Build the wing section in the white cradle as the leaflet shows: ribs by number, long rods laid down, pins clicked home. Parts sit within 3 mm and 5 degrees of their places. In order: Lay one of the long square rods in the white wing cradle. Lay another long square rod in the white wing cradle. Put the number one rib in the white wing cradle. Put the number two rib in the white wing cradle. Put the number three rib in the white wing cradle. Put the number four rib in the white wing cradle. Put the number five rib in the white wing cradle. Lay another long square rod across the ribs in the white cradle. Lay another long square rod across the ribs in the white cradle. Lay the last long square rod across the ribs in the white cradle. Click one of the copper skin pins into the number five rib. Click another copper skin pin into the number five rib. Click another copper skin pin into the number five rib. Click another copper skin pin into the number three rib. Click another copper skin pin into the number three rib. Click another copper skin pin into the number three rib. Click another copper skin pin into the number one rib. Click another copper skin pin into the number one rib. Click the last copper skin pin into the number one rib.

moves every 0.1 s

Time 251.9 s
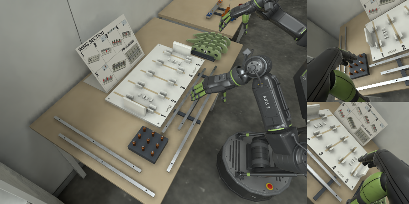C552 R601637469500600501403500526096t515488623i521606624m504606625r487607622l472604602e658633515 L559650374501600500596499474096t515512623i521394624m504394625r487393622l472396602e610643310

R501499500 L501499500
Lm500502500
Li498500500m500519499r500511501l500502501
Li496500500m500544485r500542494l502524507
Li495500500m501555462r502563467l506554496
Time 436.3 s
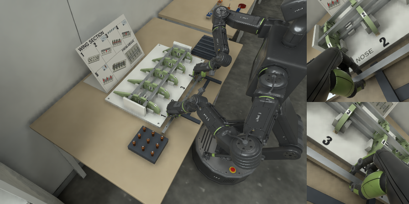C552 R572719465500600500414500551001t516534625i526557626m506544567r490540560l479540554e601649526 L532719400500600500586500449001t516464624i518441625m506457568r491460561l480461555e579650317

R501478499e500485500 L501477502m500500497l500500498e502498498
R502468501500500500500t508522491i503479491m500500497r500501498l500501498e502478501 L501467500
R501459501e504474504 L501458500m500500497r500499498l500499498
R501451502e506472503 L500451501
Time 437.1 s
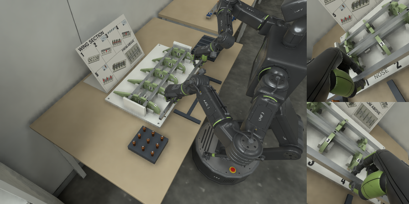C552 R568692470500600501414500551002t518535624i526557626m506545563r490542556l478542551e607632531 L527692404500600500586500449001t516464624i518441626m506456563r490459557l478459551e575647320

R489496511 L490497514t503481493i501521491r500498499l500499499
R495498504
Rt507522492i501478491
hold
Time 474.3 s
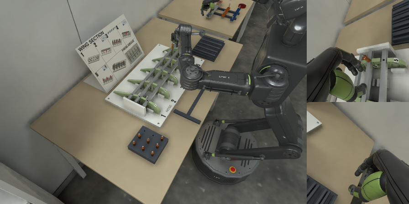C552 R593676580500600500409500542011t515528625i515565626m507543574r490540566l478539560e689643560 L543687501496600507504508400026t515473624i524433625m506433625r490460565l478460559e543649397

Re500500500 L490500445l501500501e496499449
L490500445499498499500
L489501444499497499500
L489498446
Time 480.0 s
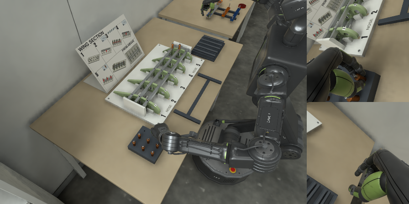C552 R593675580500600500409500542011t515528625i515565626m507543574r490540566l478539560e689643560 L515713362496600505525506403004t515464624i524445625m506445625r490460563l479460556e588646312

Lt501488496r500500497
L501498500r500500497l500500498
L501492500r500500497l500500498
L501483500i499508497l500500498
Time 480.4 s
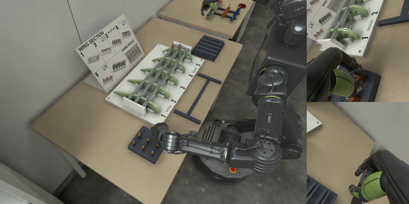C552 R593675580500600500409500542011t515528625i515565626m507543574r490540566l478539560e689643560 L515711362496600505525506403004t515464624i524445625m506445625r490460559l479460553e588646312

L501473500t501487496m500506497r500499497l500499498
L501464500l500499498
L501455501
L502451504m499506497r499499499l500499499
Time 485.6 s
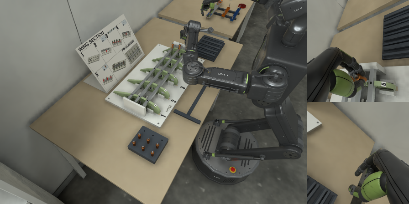C552 R593676580500600500409500542011t515528625i515565626m507543574r490540566l478539560e689644560 L558690515497600506501506400003t516464624i524445625m506446625r490457556l478458551e548655413

L500503499
L499506499500500499500
L498508499
L499507499
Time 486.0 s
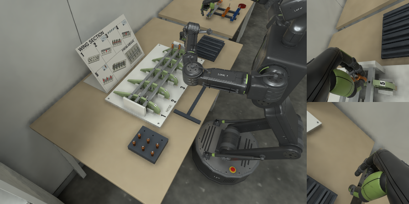C552 R593676580500600500409500542011t515528625i515565626m507543574r490540566l478539560e689644560 L558693515498600506501506400003t516464624i524445625m506446625r490457556l478458551e548657413

L500506499
L501505499
hold
hold
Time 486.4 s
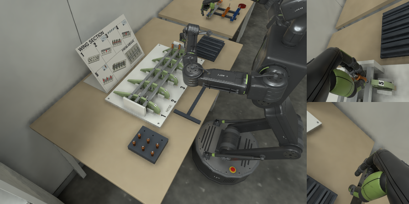C552 R593676580500600500409500542011t515528625i515565626m507543574r490540566l478539560e689644560 L558695515498600506501506400003t515464624i524445625m506446625r490457556l478458551e548658413

hold
L500503499t500482493i498512495m500508497
L500506498t501478491i497514494m500509495
L500508498m500510495e501502501
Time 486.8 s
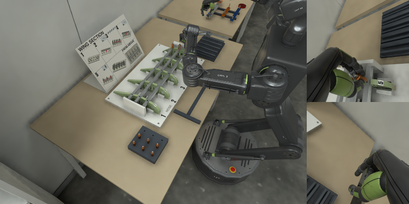C552 R593676580500600500409500542011t515528625i515565626m507543574r490540566l478539560e689644560 L558696516498600506501506400002t515463624i525446625m506446625r490457556l478458551e549659413

L500508498e501502501
L500510498e501503501
L500513498
L500514498
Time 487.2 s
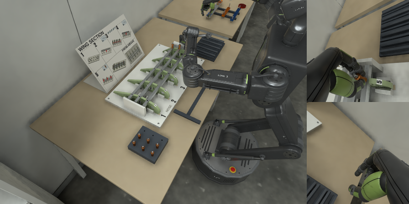C552 R593676580500600500409500542011t515528625i515565626m507543574r490540566l478539560e689643560 L558698516498600507501507400002t515463624i524446625m507446625r490457556l478458551e549659413

L500512498
L500511498
Lt503477490i497511495
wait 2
L500506498
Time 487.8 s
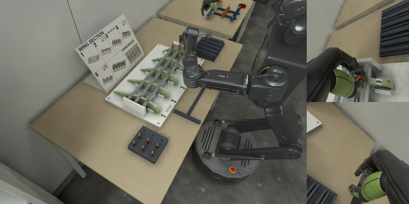C552 R593676580500600500409500542011t515528625i515565626m507543574r490540566l478539560e689643560 L558698516498600507501507400002t516463623i525446625m507446624r490457556l478458551e549660413

L500501498
L500499499
L501498499t502478491m499511494
hold
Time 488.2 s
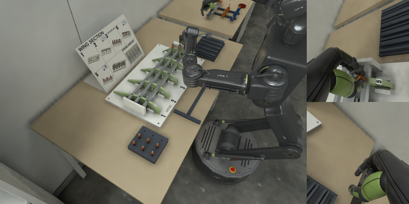C552 R593676580500600500409500542011t515528625i515565626m507543574r490540566l478539560e689643560 L558698515498600506501506400003t516463623i525446625m507446625r490457556l478458551e549659413

hold
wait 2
L501498498
hold
L501497498
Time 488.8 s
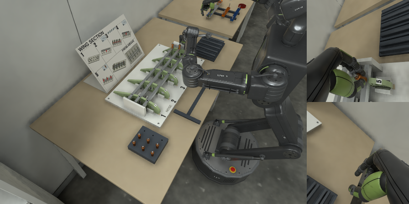C552 R593676580500600500409500542011t515528625i515565626m507543574r490540566l478539560e689643560 L558698515498600506501506400003t516463623i525446625m507445625r490457556l478458551e549659413

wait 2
Lt501483494i497509497m499509496
Lt500494498i499503499m499503499
Lt500501500i500499500m500499500
L501498499t500503500i500497500m500497500
Lt500505500i500495500m501495500
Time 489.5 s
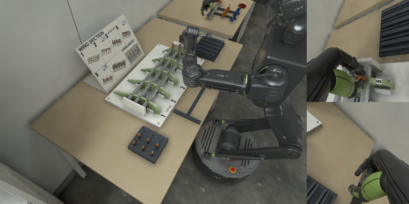C552 R593676580500600500409500542011t515528625i515565626m507543574r490540566l478539560e689643560 L558698515498600506501506400007t516465624i525443626m507444625r490457556l478458551e548659412

Lt500510500i501489499m500488499r500502503l500502504
Li499490500m500488500r500501503l500501503
Lt499504500i499494500m499494500r500502506l501502506
L500498498r500501504l500500503
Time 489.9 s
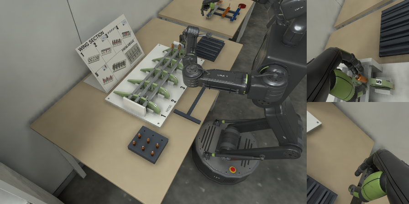C552 R593676580500600500409500542011t515528625i515565626m507543574r490540566l478539560e689643560 L558698515498600506501506400027t516474624i524433625m507432625r490458560l478460555e549659413

L500488498t499499501l500500503
L499477495r500500502l500500502
L493474482500499500500r500500502
L486478467500498500500r500500502
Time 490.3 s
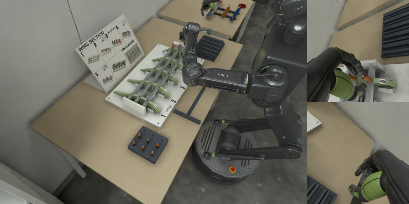C552 R593676580500600500409500542011t515528625i515565626m507543574r490540566l478539560e689643560 L557690512498600506501506400026t515473625i524433625m506433625r490459563l478460558e547656410

L479486455500498500500r500500502l501500501e488495461
L477494449500498500500e489497452
L477499448500498500500l500501501
L477500449499498500500r500501501l500501501
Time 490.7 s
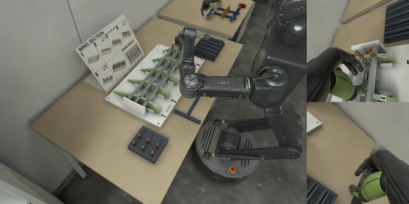C552 R593676580500600500409500542011t515528625i515565626m507543574r490540566l478539560e689643560 L547687492497600506504507400025t515473625i524433625m506433625r490459565l479461559e543654390

L477500449499497500500
L477499449
L477499449500498500500
L477499448500497500500
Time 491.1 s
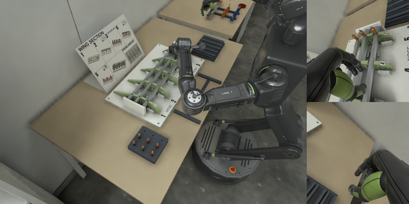C552 R593676580500600500409500542011t515528625i515565626m507543574r490540566l478539560e689643560 L537687471497600506508506401025t515473625i524433625m506433625r490460566l479461560e544656369

L477499448e511497456
L477499449499498500500
L476499449499497500500
L477500449
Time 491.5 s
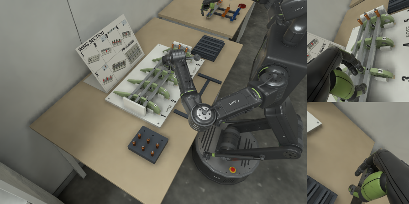C552 R593676580500600500409500542011t515528625i515565626m507543574r490540566l478539560e689643560 L527687449496600506512506401025t515473625i524433625m506433625r490460566l479461560e550655351

L477499449500498500500
L476499449500497500500
L476499449500497500500
L477500449499497500500
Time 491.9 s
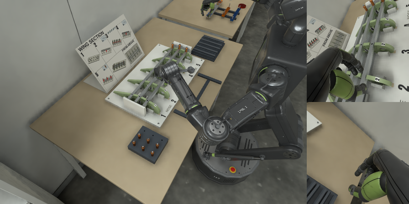C552 R593676580500600500409500542011t515528625i515565626m507543574r490540566l478539560e689643560 L517687427496600506516506401025t515473625i524433625m506433625r490460566l479461560e558655337

L478499449e517494478
L477499449500498500500e515492481
L477499449500497500500
L477499449499497500500
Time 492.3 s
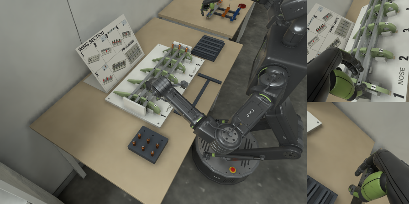C552 R593676580500600500409500542011t515528625i515565626m507543574r490540566l478539560e689644560 L507687406496600506519506402025t515473625i524433625m506433625r490460566l479461560e565652328

L477498449499498500500
L477500450500498500500
L477500450500497500500
L477500449499497500500
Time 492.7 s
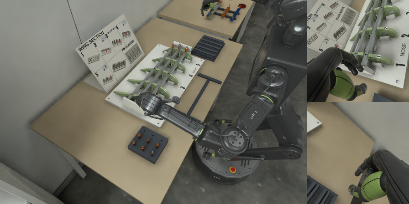C552 R593676580500600500409500542011t515528625i515565626m507543574r490540566l478539560e689644560 L497687384496600506523506403025t515473625i524433625m506433625r490460566l479461560e568652326

L479505452499498501500
L481513457500498501500
L487524470
L494530485499499500500
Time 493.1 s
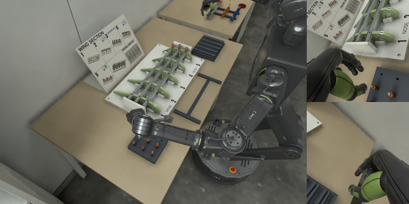C552 R593675580500600500409500542011t515528625i515565626m507543574r490540566l478539560e689644560 L489693366496600506525507403025t515473625i524433625m506433625r490460566l479461560e567653327

L498528494e499504501
L500520498e501502500
L501510500
hold
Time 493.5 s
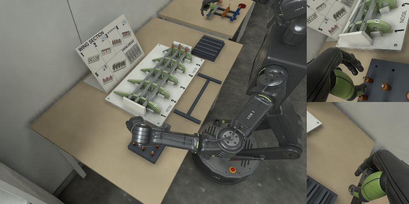C552 R593676580500600500409500542011t515528625i515565626m507543574r490540566l478539560e689643560 L488703365496600505526506404025t515473625i524433625m506433625r490460566l479461560e567655327

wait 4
L501499500
hold
L501499501
hold
